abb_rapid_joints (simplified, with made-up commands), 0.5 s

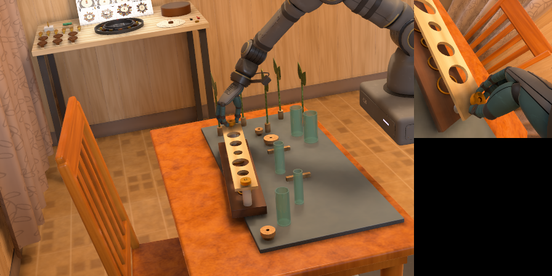R joints 6 47 -21 93 79 36 -101, 564 -121 115, 0 0 -100, 94 33 0, 21, tips 13 21 105, 18 55 105, 3 54 105. Torso joints 578. Base. Camera 752 1483 845, -6 -90 -43, -99 12 -11
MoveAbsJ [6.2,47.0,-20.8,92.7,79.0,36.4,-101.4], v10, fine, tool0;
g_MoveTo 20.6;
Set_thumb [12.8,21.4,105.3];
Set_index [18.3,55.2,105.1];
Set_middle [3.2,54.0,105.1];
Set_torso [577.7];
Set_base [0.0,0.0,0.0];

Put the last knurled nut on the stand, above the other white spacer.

MoveAbsJ [-0.8,43.2,-21.9,100.8,91.5,17.6,-90.3], v80, fine, tool0;
g_MoveTo 5.5;
Set_thumb [14.4,30.7,103.5];
Set_index [17.8,50.0,103.7];
Set_middle [3.3,51.3,104.1];
Set_torso [578.5];
Set_base [0.2,0.1,0.0];
